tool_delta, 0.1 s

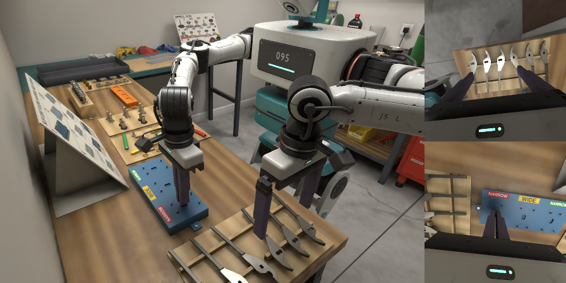R -71 466 483, 0 100 -1, -58 1 82, 4. L 152 414 378, 1 100 0, -82 1 -58, 128. Base. Camera 521, 0 53 85, 100 -1 0

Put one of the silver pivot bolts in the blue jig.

R501501501499500500496 L500500500 B500500500
